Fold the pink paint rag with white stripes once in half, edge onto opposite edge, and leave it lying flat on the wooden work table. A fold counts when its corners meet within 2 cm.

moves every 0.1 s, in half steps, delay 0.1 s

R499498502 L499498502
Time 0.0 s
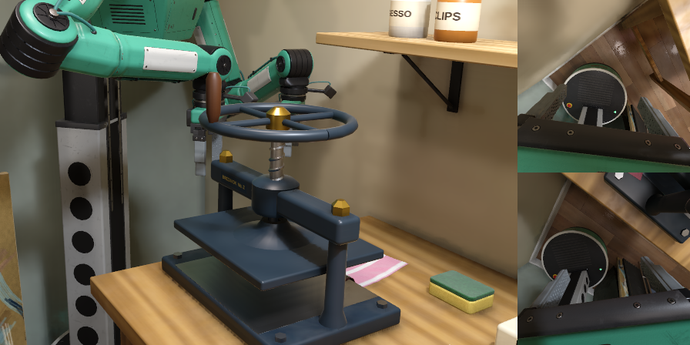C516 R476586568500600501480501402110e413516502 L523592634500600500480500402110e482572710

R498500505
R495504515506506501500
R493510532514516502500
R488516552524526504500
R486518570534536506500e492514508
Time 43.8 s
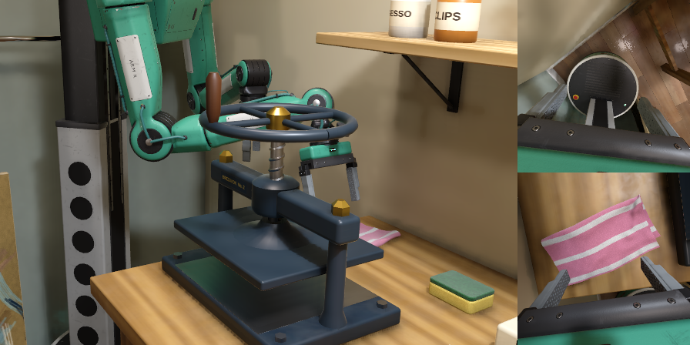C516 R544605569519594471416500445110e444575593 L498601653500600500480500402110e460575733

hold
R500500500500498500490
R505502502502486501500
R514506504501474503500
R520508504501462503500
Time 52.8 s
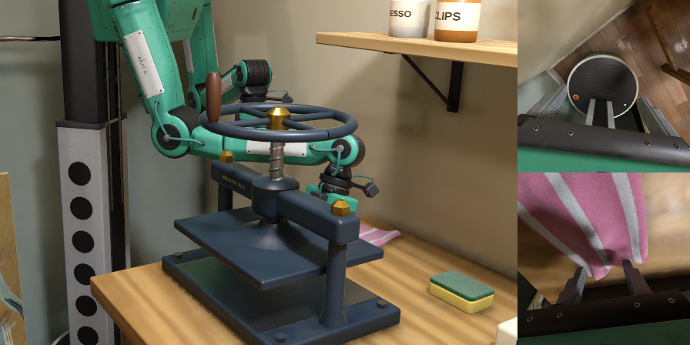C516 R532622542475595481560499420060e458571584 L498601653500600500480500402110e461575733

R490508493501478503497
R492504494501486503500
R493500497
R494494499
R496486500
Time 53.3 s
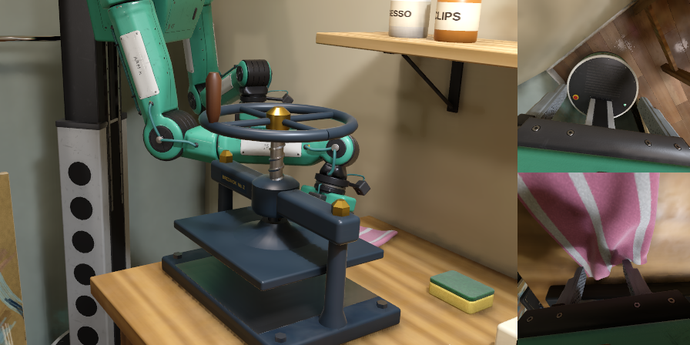C516 R531622541478595478571500430057e454572582 L498601653500600500480500402110e461575733

R497472501500500500500
R498460499500500500503
R498452499
R500452500
R499470502
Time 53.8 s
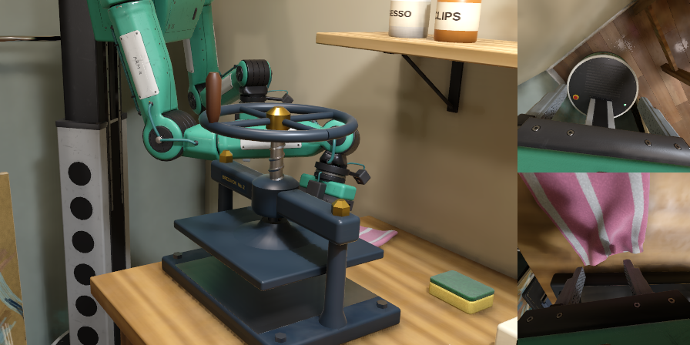C516 R530615540478595478571500430060e454572581 L498601653500600500480500402110e461575733

hold
R497498501
hold
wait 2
R504484519499512493540
R511472540498526484540e510502546
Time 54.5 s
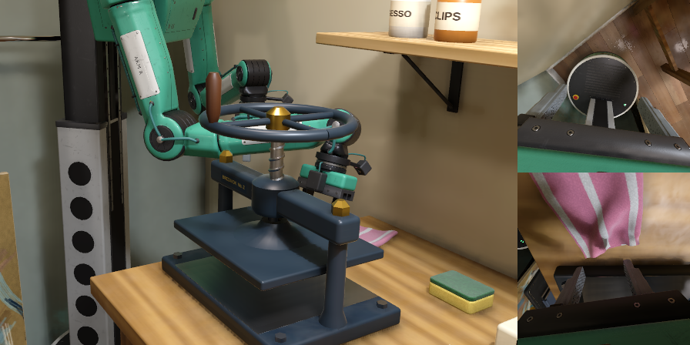C516 R531610542479595478569499427063e455572582 L498601653500600500480500402110e461575733

R516462557498538479540
R517462565499544478525
R515468559500546476500
R514480548498546475500
R512488542498548475500
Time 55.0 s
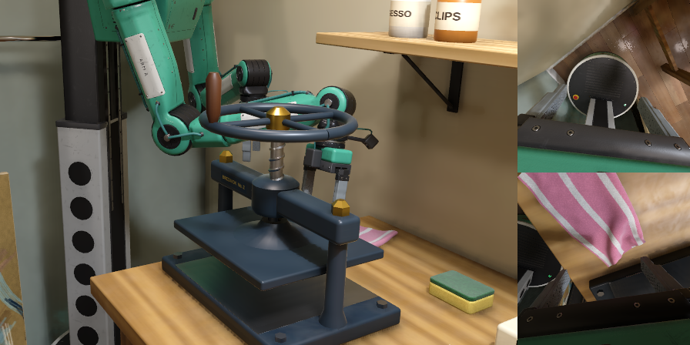C516 R535603555491598483538488409110e456572596 L498601653500600500480500402110e461575733

R512490538500548476500e486502536
R513492539498546475500e477506512
R512492538498546475500e471508502
R512494538501546474500e470508504
R512492538499546473500e472508503
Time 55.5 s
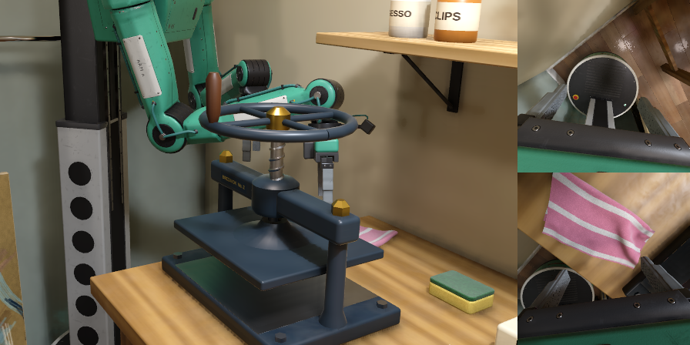C516 R539600567508598482488483402110e450573605 L498601653500600500480500402110e461575733

R512494538498546475500e473508501
R512492538501548474500e474506499
R511492535501546474500e476504496
R511492535499546473500e478504501
R511494535498546475500e484502512
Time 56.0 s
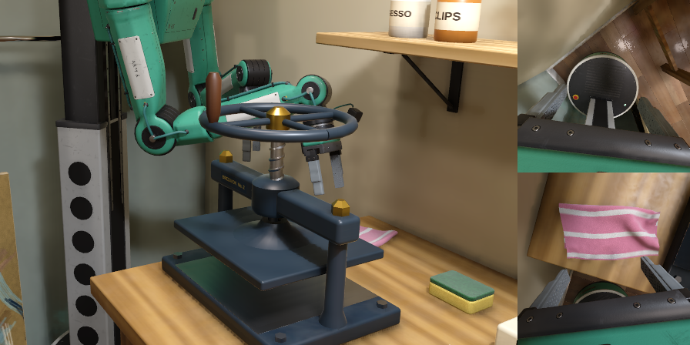C516 R542599576521594474446489417110e443575605 L498601653500600500480500402110e461575733

R511492535500544476500e488502508
R509492530501536478500e491502496
R504494521500528485500e494502489
R501496512500516491500e499502493
Re502500496
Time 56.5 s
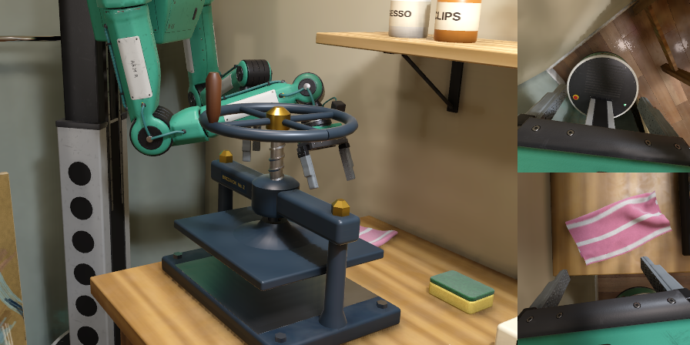C516 R545598583527590466423500437110e441575606 L498601653500600500480500402110e461575733

hold
hold
R505504498501486503490
R512510497501472503500
R518514495500460504500
R519516496499452506500
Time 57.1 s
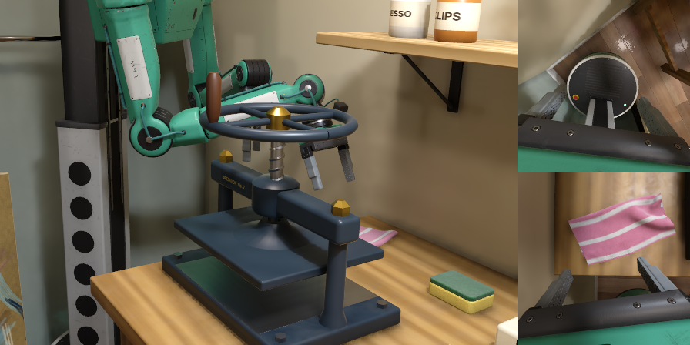C516 R546599583529590469429499430100e441575602 L498601653500600500480500402110e461575733

R519516496499448506500
R519518496502448505500
R521516496502450505500
R521516496499450506500
R519516496499450506500
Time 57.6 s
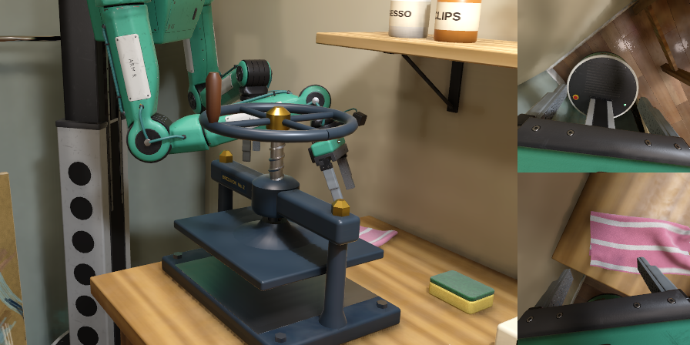C516 R552604582535592484468496405100e443575588 L498601653500600500480500402110e461575733

R519516497502450505500
R519516497502448505500
R519516497499448506500
R518518495499450506500
R518516495501450507500
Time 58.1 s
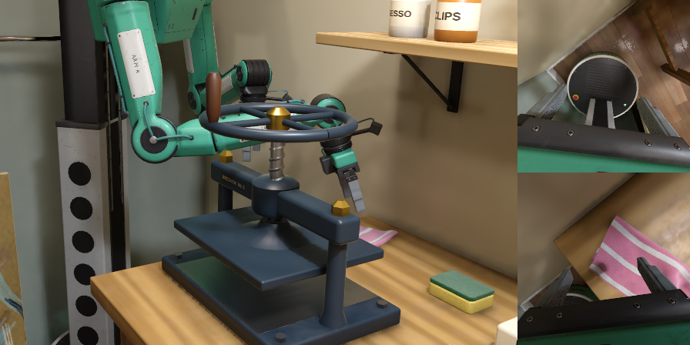C516 R557609581532595500514495401100e448573575 L498601653500600500480500402110e461575733

R517516497502450505500
R517516497500450504500
R515516496499450506500
R515514496499452506500
R511512496500460504500
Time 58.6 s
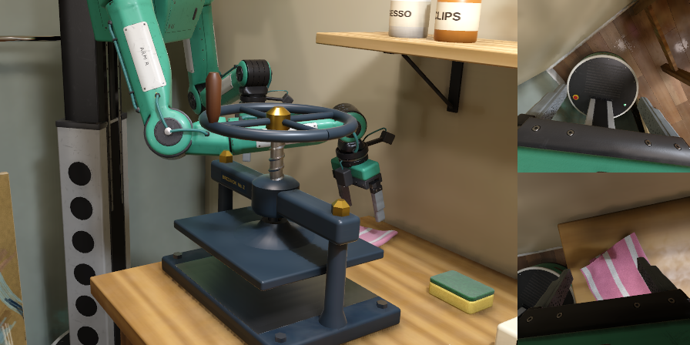C516 R562614579523596514557498418100e457567564 L498601653500600500480500402110e461575733

R508508497501470503500
R503502499499484502500
R500498500
R499498502500500500500
R499498502
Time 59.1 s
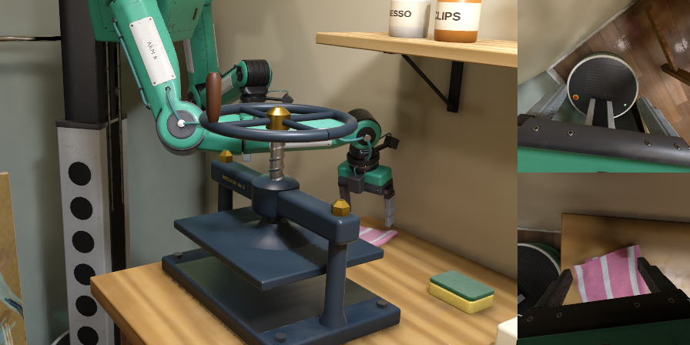C516 R564616578516597518575500433100e463564561 L498601653500600500480500402110e461575733

R497500501
R497514501
R497528501
R499530502
R499524502
R499518502
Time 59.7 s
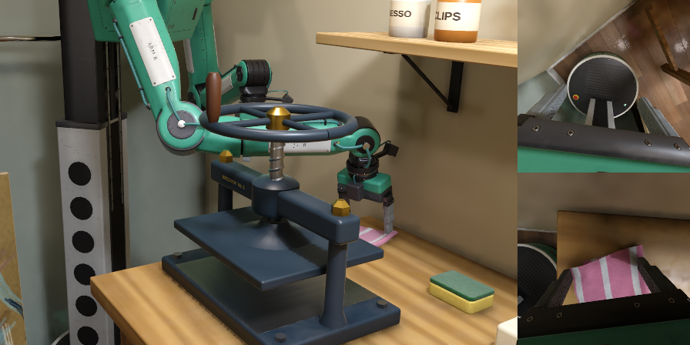C516 R564621578516597519574500433100e463564562 L498601653500600500480500402110e461575733

R497512501500500500496
hold
R500506500500500500493
R501506498
R503506497500502500497
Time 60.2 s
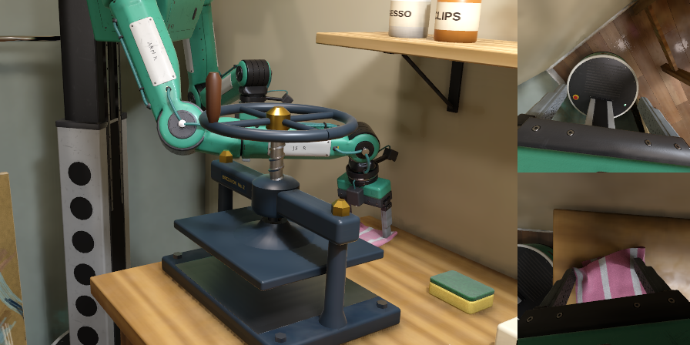C516 R565623578517597518574500433089e463564562 L498601653500600500480500402110e461575733

R503506497500504500500
R503506497500506500496
R503506499500508500500
R503506499499508502500
R503504499499508502500
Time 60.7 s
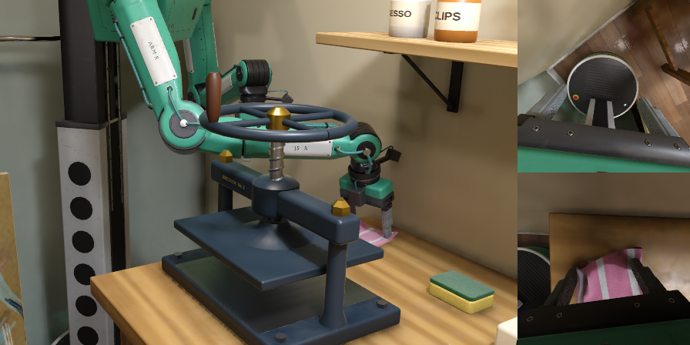C516 R566623578518597518571500430082e464564563 L498601653500600500480500402110e461575733

R502504501500508500500
R500500500
R498496499
R498492499
R497486501
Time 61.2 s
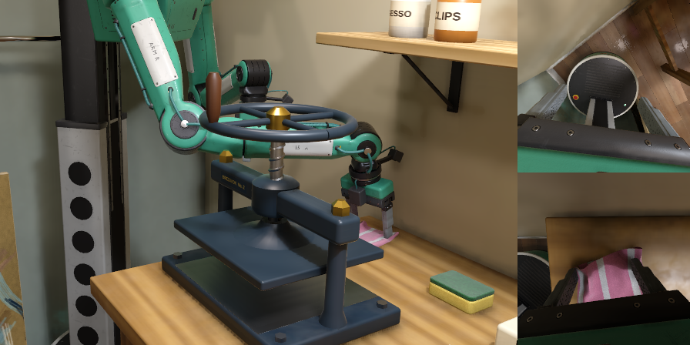C516 R567623578518597517569500427082e464564563 L498601653500600500480500402110e461575733

R499472502
R500460500
R500450500
R497452501
R497468501
